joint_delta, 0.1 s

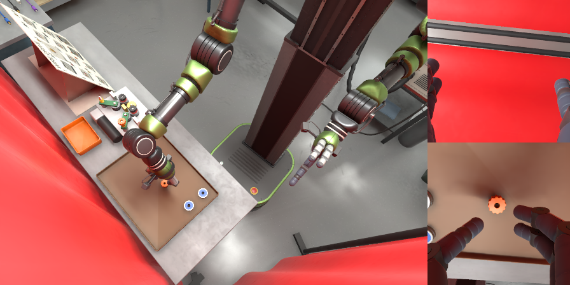R joints -5 22 60 36 -87 80, 578 -122 935, 2 -6 -100, 19 -98 7, 34, tips 0 -26 146, 12 25 146, -12 25 147. L joints -7 -55 140 -11 -32 13, 360 216 1215, 100 0 7, 7 0 -100, 126, tips 0 75 145, 12 -74 147, -12 -74 147. Torso joints 839. Base. Camera 719 161 1857, -36 -24 -90, -66 74 7

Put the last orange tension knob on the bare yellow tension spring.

R500505478501514490499t500500500i500500500m500499500 L500500500499500501500i500500500m500500500 B500500500
